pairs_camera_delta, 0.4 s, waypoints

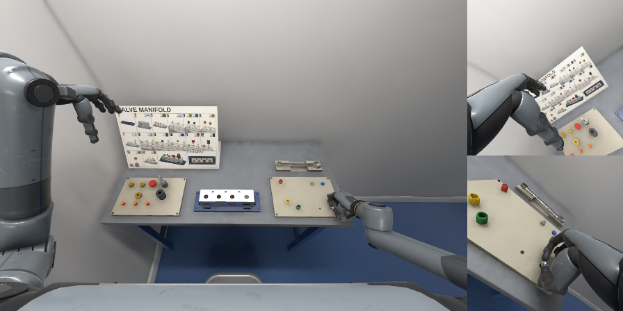R 439 231 763, 0 63 78, 0 -78 63, 3, tips 17 30 107, 25 57 109, 6 44 69, -13 41 62. L -355 -91 474, 0 62 78, 0 78 -62, 96, tips 17 13 122, 29 -106 123, 6 -107 125, -18 -107 121. Base. Head 0 52. Camera 752, 0 -62 -78

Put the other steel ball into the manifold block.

R: position x=-24 y=-19 z=-22 grip=-3 thumb thumb_x=+0 thumb_y=+2 thumb_z=-1 index index_x=+0 index_y=-3 index_z=-1 middle middle_x=+0 middle_y=+0 middle_z=+0 ring ring_x=+0 ring_y=+0 ring_z=+0 | L: position x=+0 y=+0 z=+0 | base forward=+0 left=+0 turn_left=+0.0 | head pan=+0.1 tilt=+0.0
